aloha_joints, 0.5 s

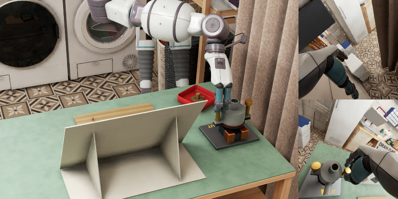R joints 93 17 -79 76 40 -77 66, 879 45 145, 0 -2 -100, 100 -10 0, 22, tips 20 37 153, 34 79 155, 9 79 154. L joints 34 46 37 87 49 -95 -27, 572 776 200, 0 0 -100, -100 0 0, 119, tips 21 13 152, 30 -130 154, 6 -130 154. Torso joints 515. Camera 2231 -368 1035, -84 11 -53, 12 99 2
[0.601, 0.803, 0.644, 1.516, 0.853, -1.658, -0.474, 1.00, 0.021, 0.013, 0.152, 0.030, -0.130, 0.154, 0.006, -0.130, 0.154, 1.615, 0.293, -1.380, 1.332, 0.699, -1.345, 1.157, 0.18, 0.020, 0.037, 0.153, 0.034, 0.079, 0.155, 0.009, 0.079, 0.154, 0.515]

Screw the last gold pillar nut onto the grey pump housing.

[0.601, 0.804, 0.643, 1.515, 0.853, -1.658, -0.475, 1.00, 0.021, 0.013, 0.152, 0.030, -0.130, 0.154, 0.006, -0.130, 0.154, 1.625, 0.379, -1.367, 1.248, 1.230, -0.952, 0.134, 0.19, 0.022, 0.038, 0.153, 0.033, 0.079, 0.155, 0.009, 0.079, 0.154, 0.515]
